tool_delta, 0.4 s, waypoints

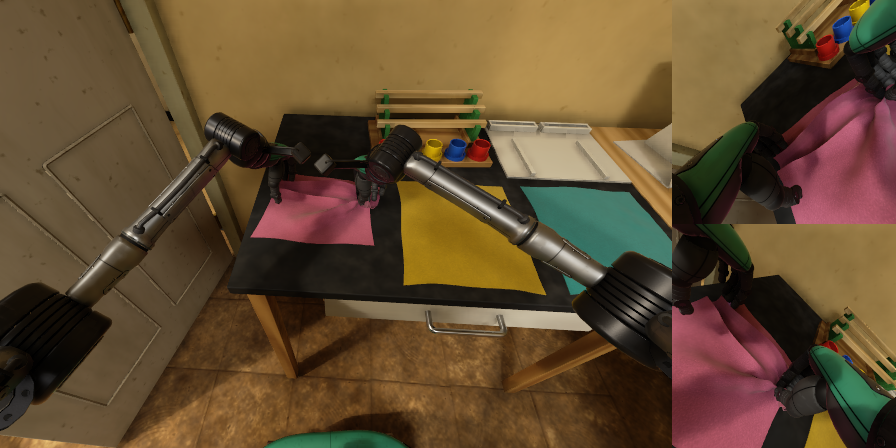R 59 453 454, 0 100 1, -13 -1 99, 0, tips 16 42 123, 17 54 126, 3 46 125, -13 47 122, -28 49 109. L -113 452 489, 1 100 1, -24 1 -97, 57, tips 15 -10 124, 21 -83 125, 4 -82 125, -12 -83 121, -28 -83 109. Base. Head -3 42. Camera 1279, 1 76 64, 100 -1 0

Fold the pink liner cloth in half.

R500500500500500500500t502522489i503484493m502493496l500500500 L502500513500500500495t499497500i500503500m500503500r500502500l500500500
